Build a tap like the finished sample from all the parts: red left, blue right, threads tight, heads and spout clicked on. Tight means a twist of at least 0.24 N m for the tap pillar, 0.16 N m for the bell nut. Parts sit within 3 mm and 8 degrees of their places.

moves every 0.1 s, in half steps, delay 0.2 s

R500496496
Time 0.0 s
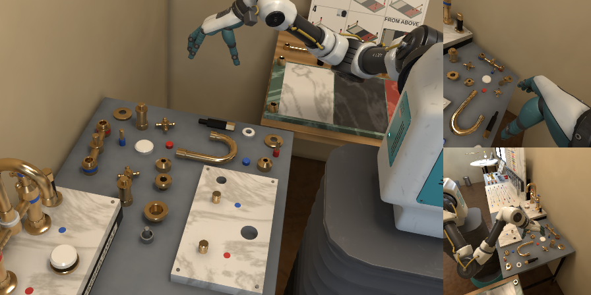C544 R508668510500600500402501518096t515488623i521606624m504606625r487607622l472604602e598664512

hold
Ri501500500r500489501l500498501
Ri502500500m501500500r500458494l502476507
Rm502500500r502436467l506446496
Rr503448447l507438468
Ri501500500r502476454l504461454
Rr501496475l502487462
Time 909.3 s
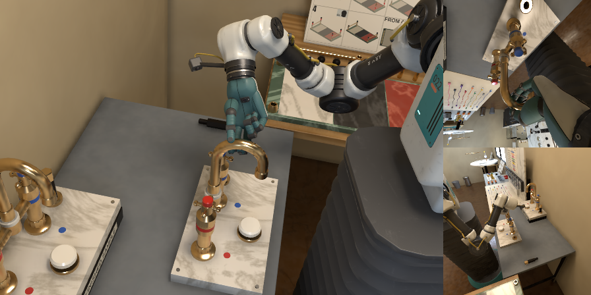C544 R517660422484510402542591502016t514530624i524561625m506562625r490543556l478542551e585668484

hold
R500502498t508535484i496480491
hold
hold
hold
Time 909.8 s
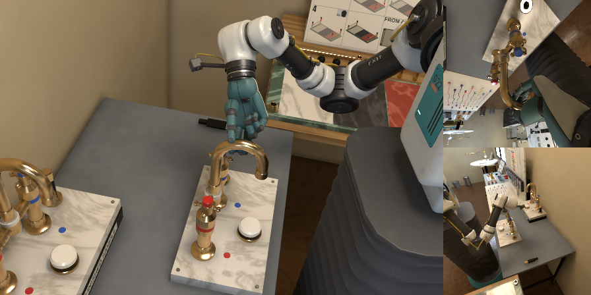C544 R518660422484510402542591502016t514530624i524560625m506562625r490543556l478542551e585668484

hold
R500500496i498481492
R500502496
R500504496
R500506496
hold
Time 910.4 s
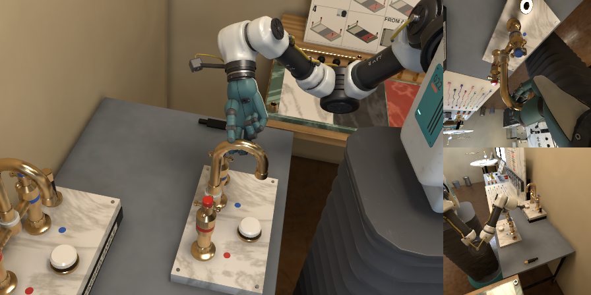C544 R518660422484509402542591502016t514529624i524560625m505561625r490543556l478542551e585668484

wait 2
R498504496
hold
R498506496m500486493
R496508496
hold
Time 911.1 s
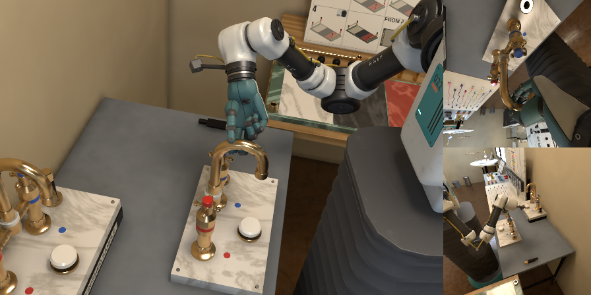C544 R518661422484509402541591502016t514527624i524558624m505559625r490543556l478542551e586668484

Rt509539483i496485493m500488494
hold
hold
Ri500487495m498490495
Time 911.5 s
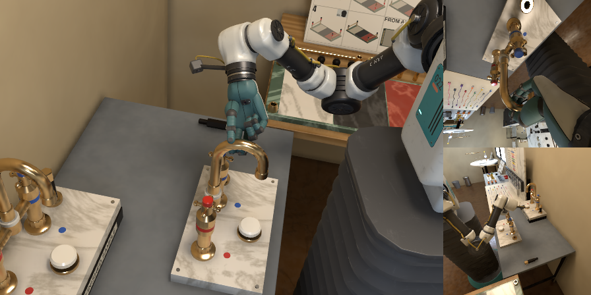C544 R518661422484509402541591502016t514527624i522557624m507558624r490543556l478542551e586669483

hold
hold
R498502498
R498500498i498486494
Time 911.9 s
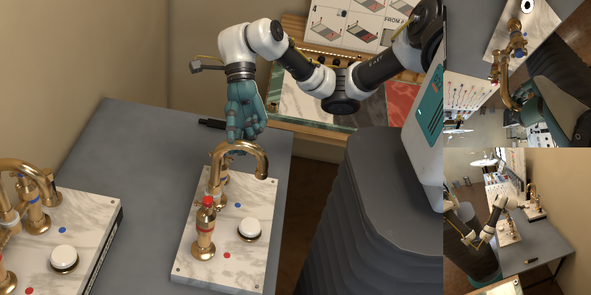C544 R518661422484509402541591502016t513527625i523557624m506558624r490543556l478542551e586669483

R498498498
R498496496
R498494496t509540482m499488494
R498494498
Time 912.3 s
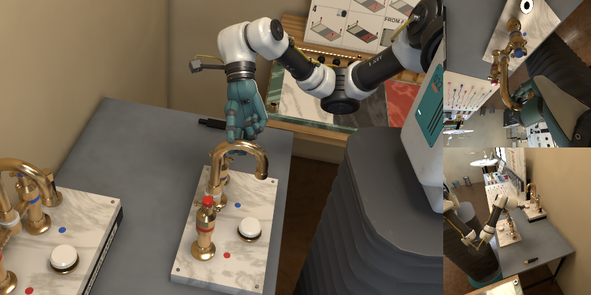C544 R517661422484509402542591502016t514528624i523558624m506559624r490543556l478542551e585668483

R500492498
Rt509537483i498483493m499486493
R500494496
Ri497481492m499484493
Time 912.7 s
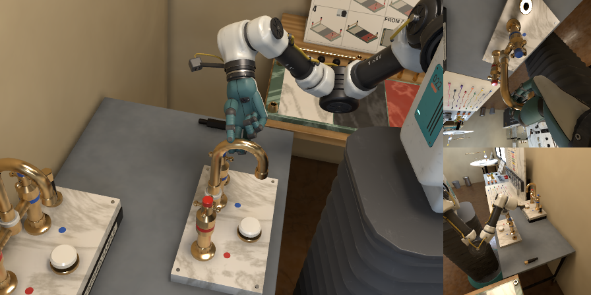C544 R517660422484510402542591503016t514530624i523561625m507561625r490543556l478542551e585668484

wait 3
R502494496
R502492496
hold
Rt508534484m497484492
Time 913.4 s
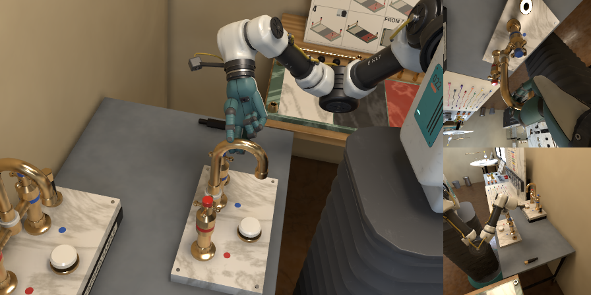C544 R517660422484510402542591503016t515531624i522561625m508561625r490543556l478542551e585668484

hold
R502494496
hold
R502494496
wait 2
R502492496
hold
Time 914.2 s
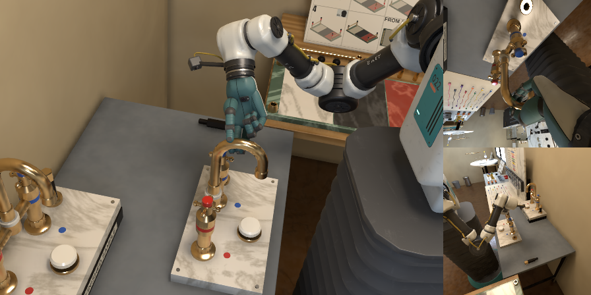C544 R517660422484510402542591503016t515531624i522562625m508562625r490543556l478542551e585668484

R502492498
R502494498
R502494498
Rt507534485m497483492
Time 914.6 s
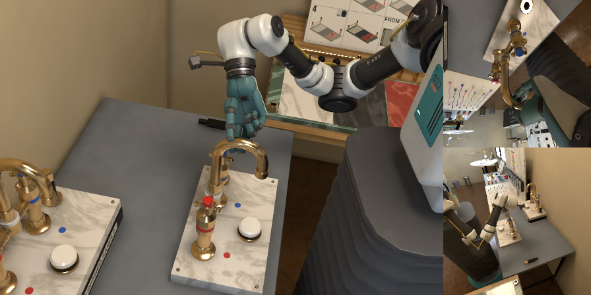C544 R517659422484510402542591503016t515531624i522562625m508562625r490543556l478542551e584668484

hold
hold
Ri499481492m499482491
hold
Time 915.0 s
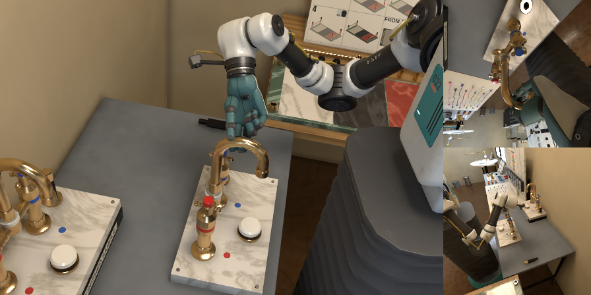C544 R517658422484510402542591503016t514531624i521562625m506562625r490543556l478542551e584667485

hold
R502494498
R502490498500498498500
R502488498500496498500
R500486498500496498500
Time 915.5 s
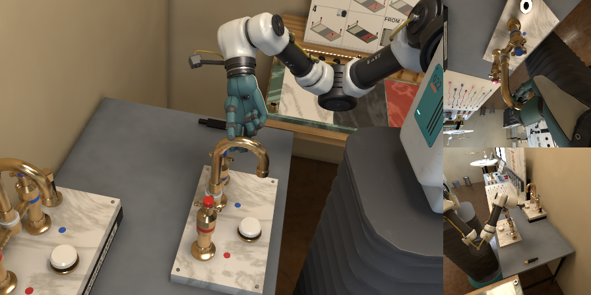C544 R517658422484510402542591502016t514531624i522561625m505562625r490543556l478542551e584667485

R500486498500496498500
R500486498500496500500
R500486498500496500500
R500486498500496500500
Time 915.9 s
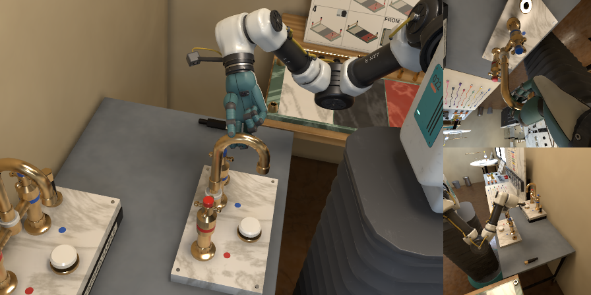C544 R517656422487510401542591504016t514531624i522561625m505562625r490543556l478542551e582666485

R500490498
R500492496
hold
Rt505535484i499481493
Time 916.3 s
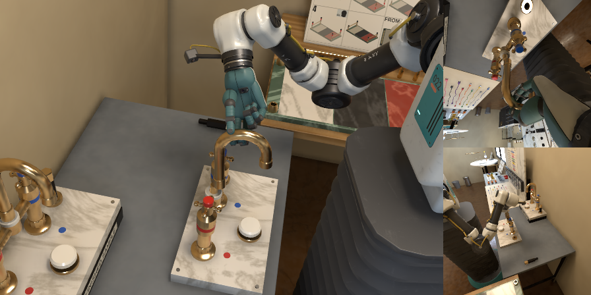C544 R517654422489510401542591505016t516530624i522561625m505561625r490543556l478542551e580666485

hold
hold
hold
Rt503535484
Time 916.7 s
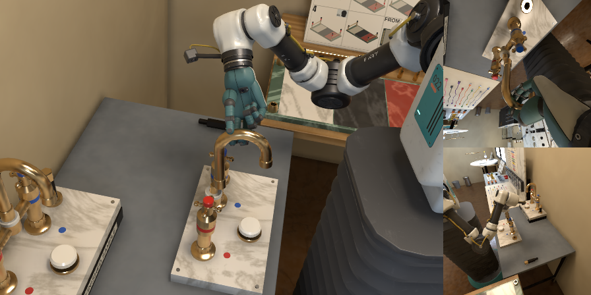C544 R517654422489510401542591505016t517530624i523561625m505561625r490543556l478542551e580666485

hold
hold
R502496498
R504496498500500502500
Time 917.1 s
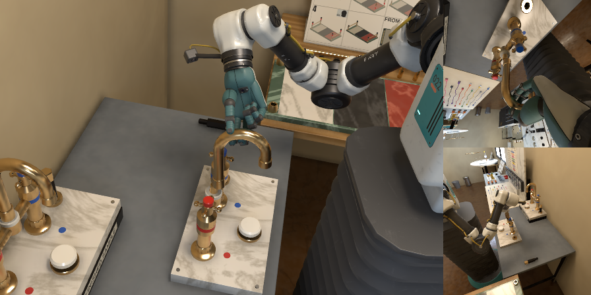C544 R517654422489510401542591504016t516530624i523561625m505561625r490543556l478542551e580666485

R504496496502500504500
R504498496502500506500
R504498496502502508500t502535484
R504498498502502510500
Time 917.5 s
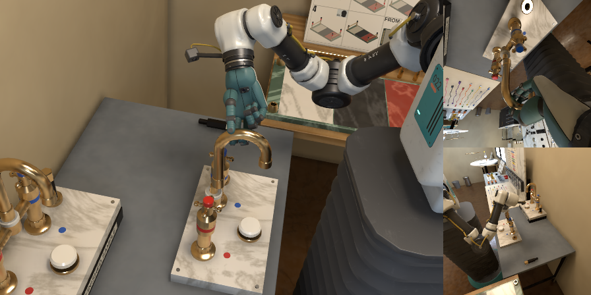C544 R517654422489510401540591505016t516530624i523561625m505561625r490543556l478542551e580666485

R504498498502502510500
R504498496502500508500
hold
R502498496500500502500
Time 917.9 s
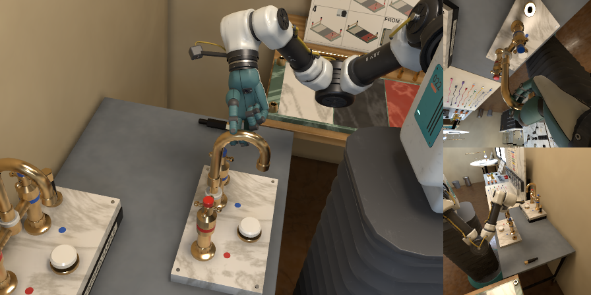C544 R518654422487511401534594506016t515530624i523561625m505562625r490543556l478542551e582666486

hold
hold
hold
hold
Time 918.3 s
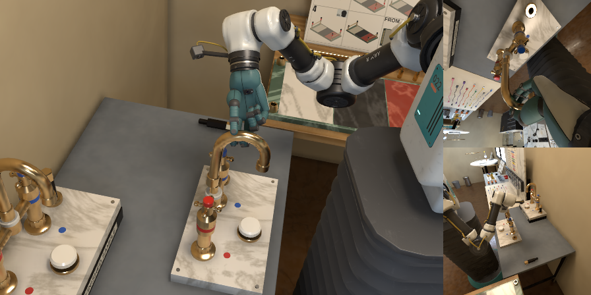C544 R518655422487511401533594506016t515530624i523561625m505562625r490543556l478542551e583666486

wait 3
R502496498
R504496498
R506498498
R506498496t502535485
R506498496
R504498496
